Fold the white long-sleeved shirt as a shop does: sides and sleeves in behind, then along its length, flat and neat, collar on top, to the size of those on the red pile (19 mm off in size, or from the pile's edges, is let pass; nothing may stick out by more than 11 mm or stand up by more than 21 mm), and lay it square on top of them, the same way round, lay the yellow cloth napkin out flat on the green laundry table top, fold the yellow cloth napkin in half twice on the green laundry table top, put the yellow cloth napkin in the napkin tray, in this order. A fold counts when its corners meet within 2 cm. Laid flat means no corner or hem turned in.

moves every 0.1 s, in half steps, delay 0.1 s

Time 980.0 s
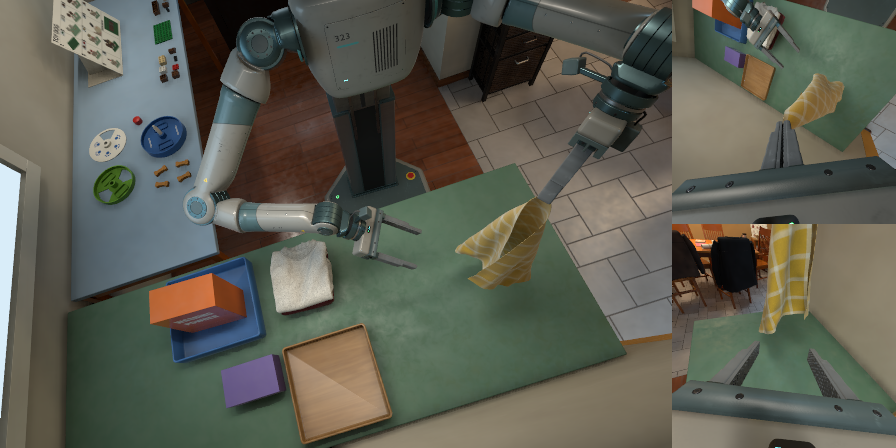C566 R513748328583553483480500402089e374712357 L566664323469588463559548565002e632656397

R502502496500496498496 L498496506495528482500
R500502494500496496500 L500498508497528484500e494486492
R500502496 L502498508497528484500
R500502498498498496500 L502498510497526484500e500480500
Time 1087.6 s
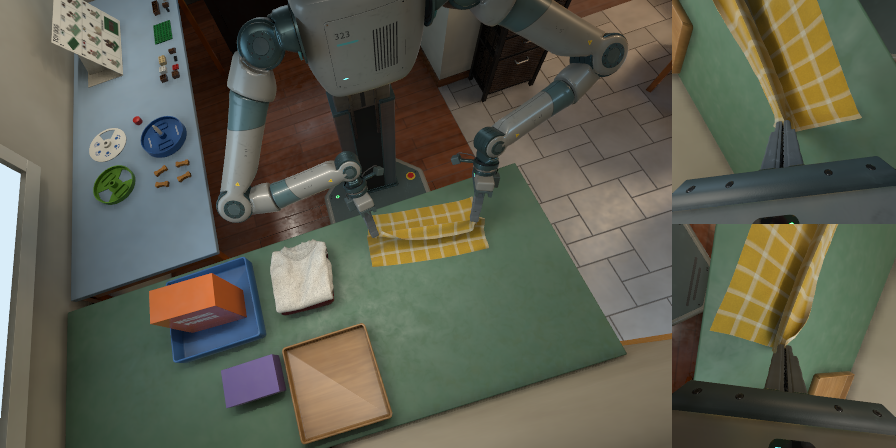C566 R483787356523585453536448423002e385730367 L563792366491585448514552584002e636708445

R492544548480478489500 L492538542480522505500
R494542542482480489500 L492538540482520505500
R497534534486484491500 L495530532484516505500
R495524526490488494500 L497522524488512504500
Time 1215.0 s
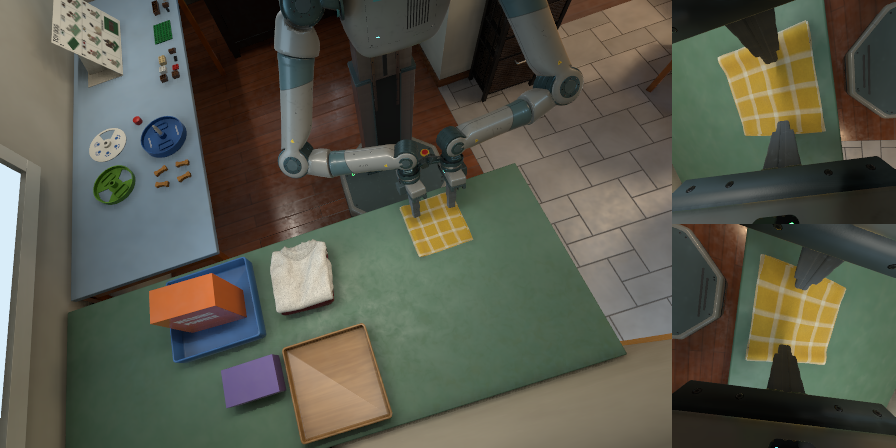C566 R519803377512594468533466412000e426744408 L549803384507594466480535592000e621733443

R502520500 L500518506
R504520498 L500518504
R502522498 L500518504
R502520498 L498518502
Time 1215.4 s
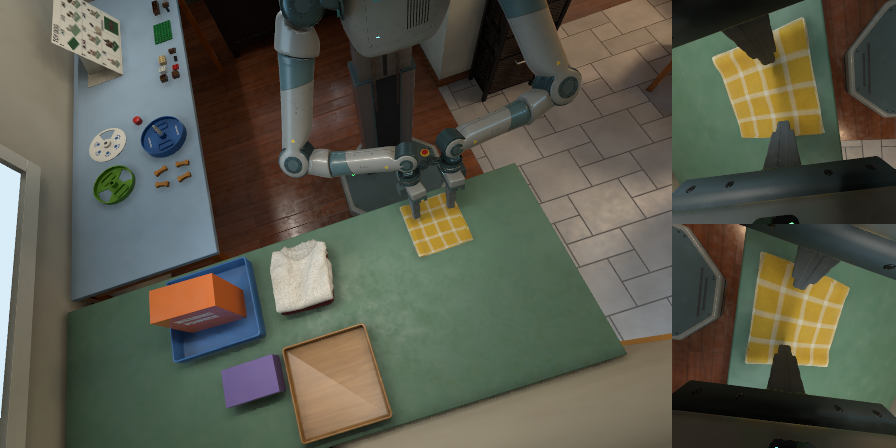C566 R520806377512594468533466412000e427744408 L549806385508594466481535592000e620733443

R502514500
hold
hold
L500500502
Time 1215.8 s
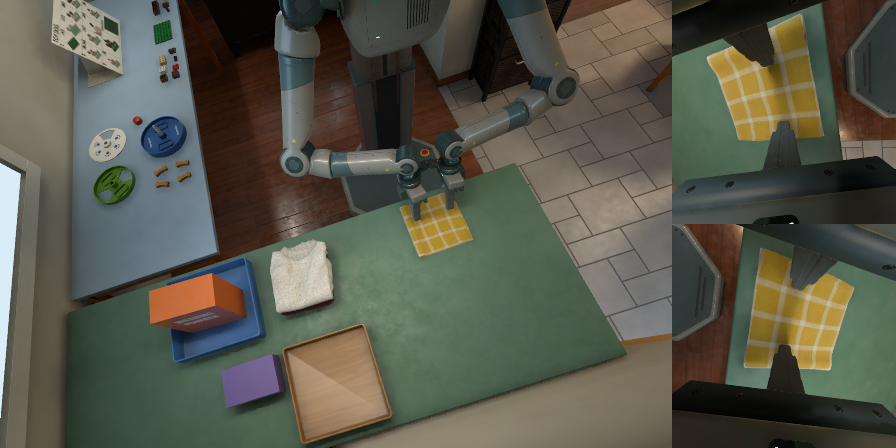C566 R520809376512594468533466412000e427745409 L549809385508594466481535592000e619734444

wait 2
R498500502 L500500502
R498504500 L500502500
R500506500 L500506500
R500508500 L500506500
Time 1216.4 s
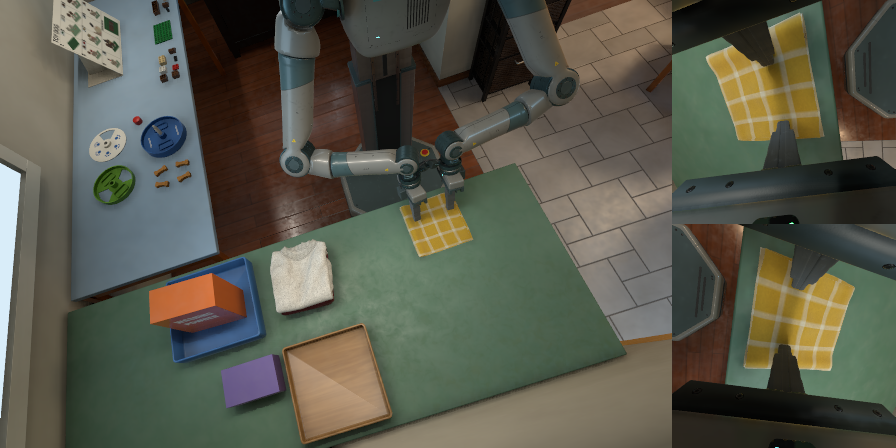C566 R520809376512594468533466412000e427745409 L549809385508594466481535592000e619734444

L500506502
R500504500 L500504502
R500502500 L498504500
R500502500
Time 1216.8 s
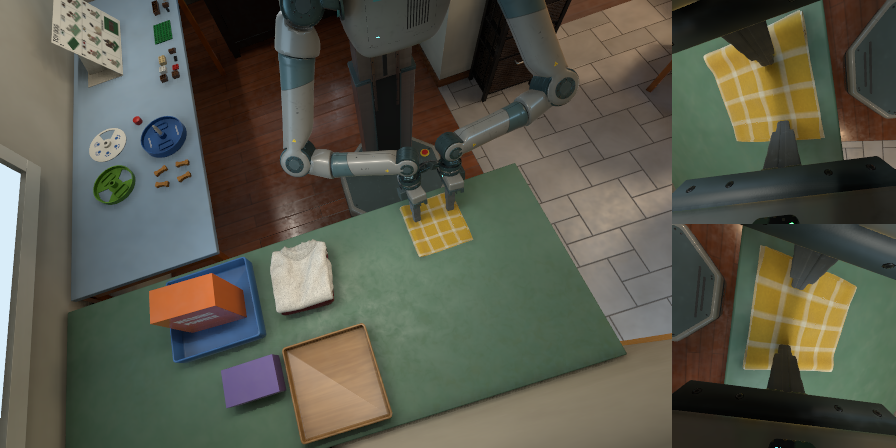C566 R520810376512594468533466412000e427745409 L549811385508594466481535592000e619735444

R500502500 L498502500
R500502500 L500502500
R500502502 L500502502
R498502506 L498502506
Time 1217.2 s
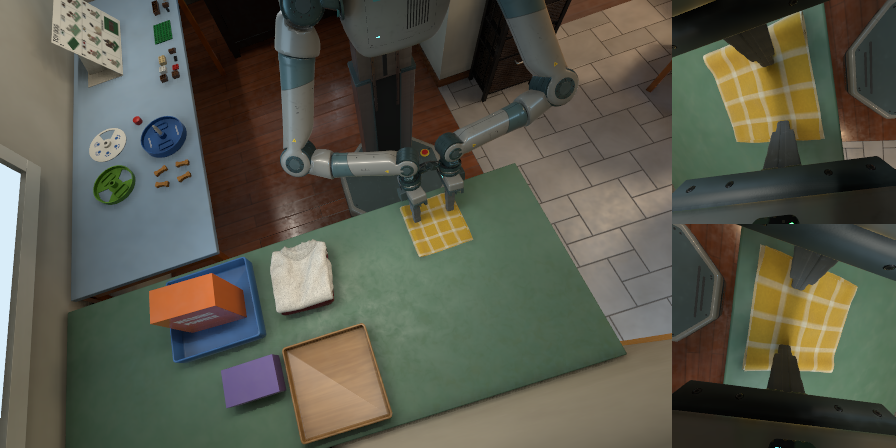C566 R520811376512594468533466412000e428745409 L549811385508594466481535592000e619735444

R498502510 L498502510
R495504514 L495502514
R495504518500500502500 L495504518
R493506522 L493506522
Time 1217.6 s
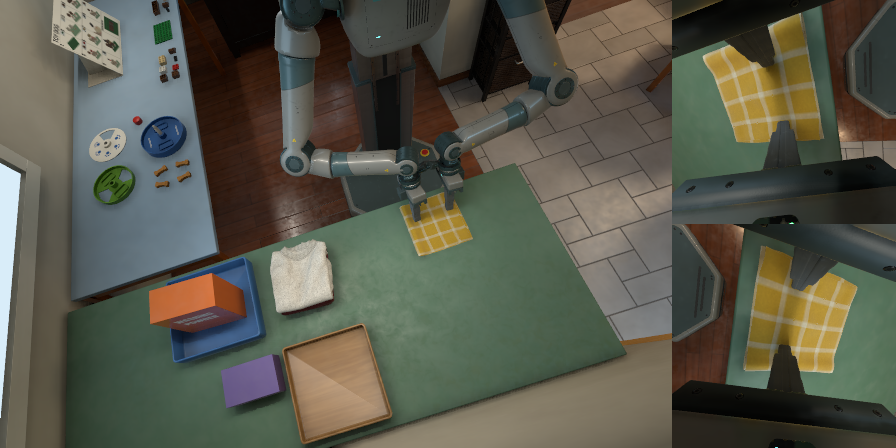C566 R520811377512594468533466412000e427745410 L548811386508594466481535592000e619735445

R493506524 L493506524
R491508526 L493508528
R489508528 L493508528
R489510528 L493510530
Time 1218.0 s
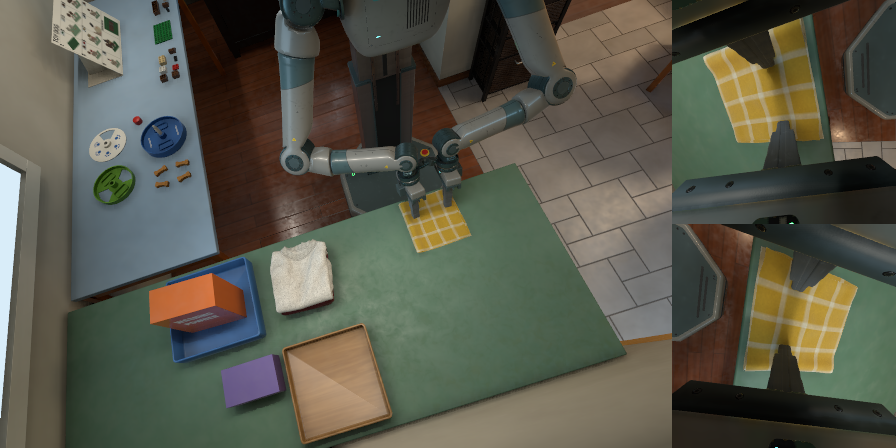C566 R519811380512594468533465412000e427746411 L547811389508593465481536592000e618736446

R489510528 L493510530
R489512528 L493512530
R489512528 L495512528
R491512526 L495512526
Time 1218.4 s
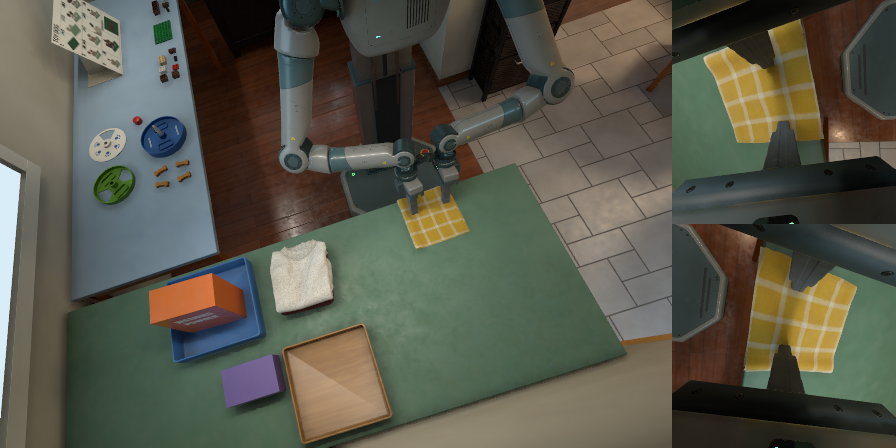C566 R518811384512594467533465412000e425747413 L546811393508593465481536591000e618737448

R491512524 L495512524
R491512520 L497510522
R493510516 L497510518
R494510512
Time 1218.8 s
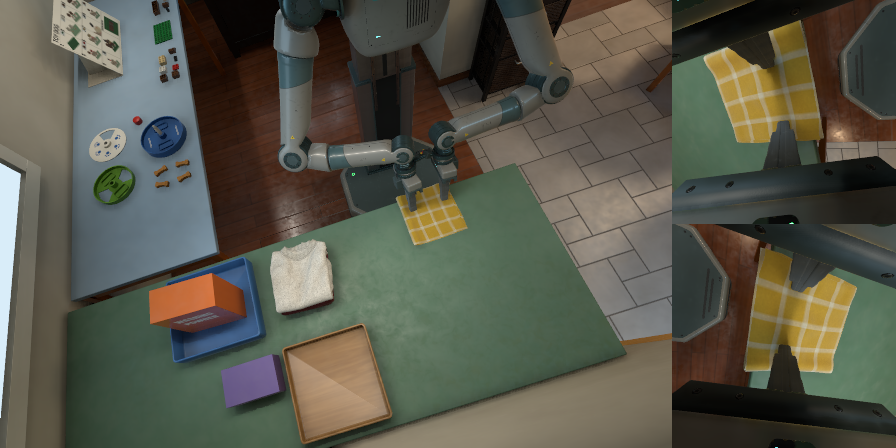C566 R517811387512594467533465412000e424747415 L545811395508593465481536591000e618738450

L500508510
hold
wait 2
R496508508 L500508508
R496508510 L500506510
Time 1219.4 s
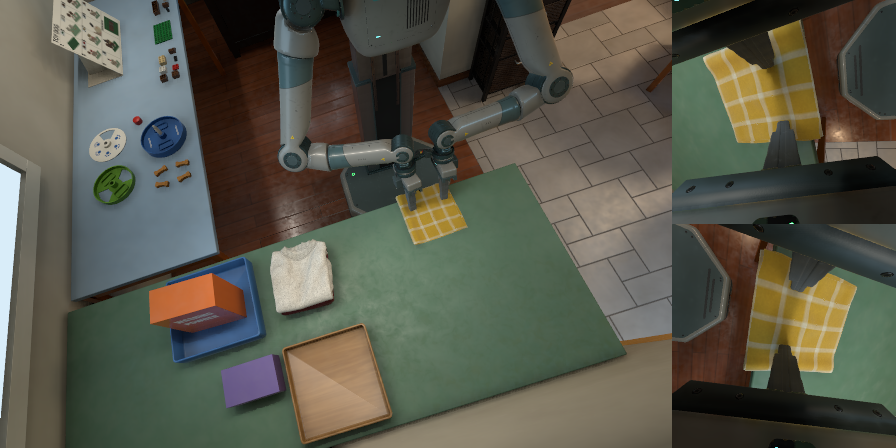C566 R517811387512594467533465412000e424747415 L545811396508593465481536592000e618738450

R494506512 L500506512
R493506514 L497506514
R494506512 L497506514
R494506512 L497508514
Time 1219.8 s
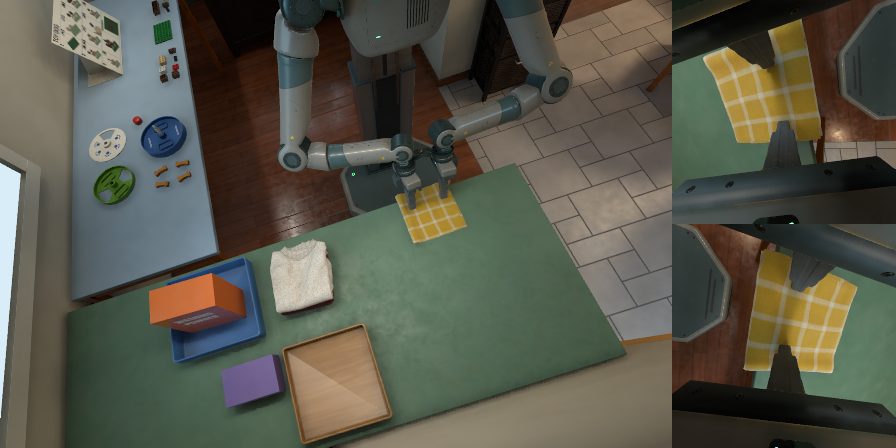C566 R517811388512594468533465412000e424748416 L545811397508594465481535592000e618739450

L500508512
R496508510 L500508512
hold
hold
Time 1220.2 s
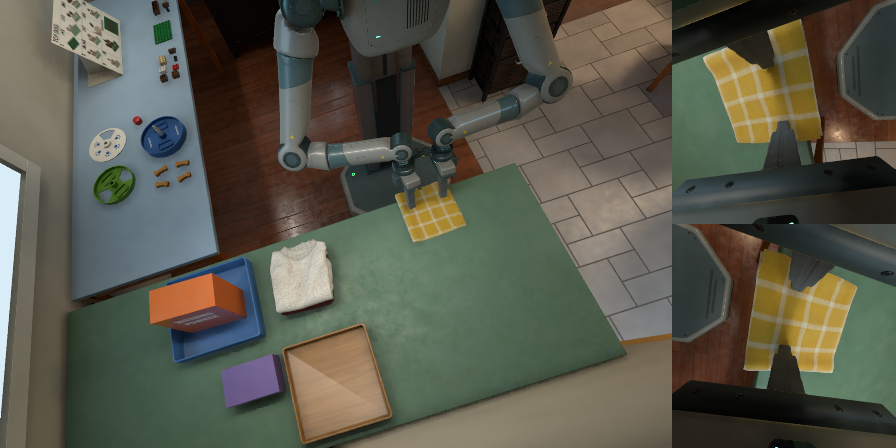C566 R516811389512594468533465412000e423748416 L544811398508593465481536592000e618739451

hold
R496492504 L500492506
R494474502502502500500 L498476508500500500514
R494450494502510496500 L500458506496500500507
R497436484500520490514 L500446508492500500509
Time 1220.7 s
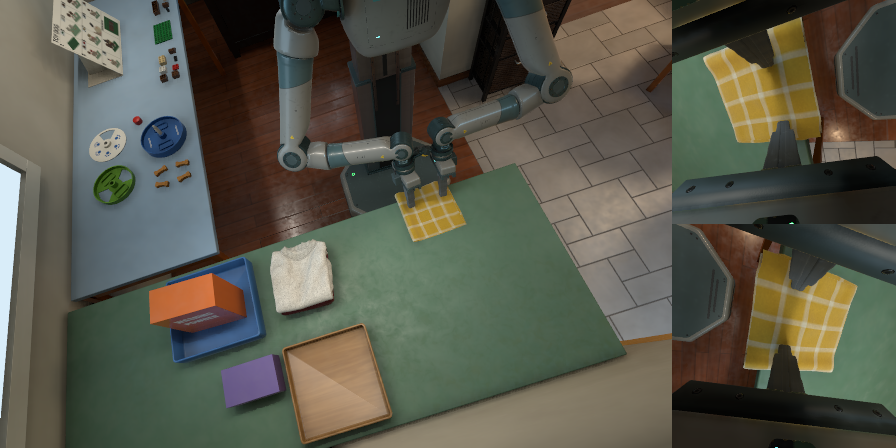C566 R516810390512594468533466412000e423748416 L544810399508594466481535592000e618739451

R493436464501528486508 L499448518488500500500
R486442439501534482496 L497454528486500497505
R481450415501536482500 L495464538484500497500
R478456401501538482503 L492468540484498497503
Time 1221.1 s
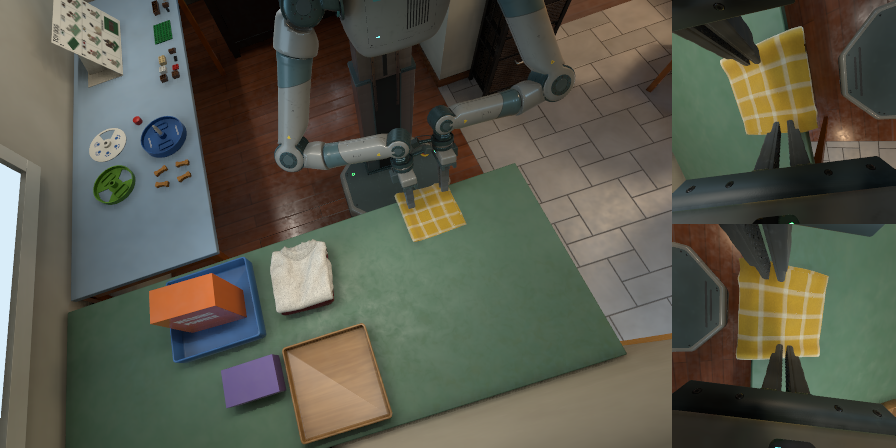C566 R515799384514593467518465408009e421747415 L544801402508591460481541589013e620739453

R478458397501538482500 L492474540484498497500
R476458397499538480500 L493478536484500497503
R474458397499536480500 L495480532484500495500
R472458397499536480505 L497480528486500495503e496510512
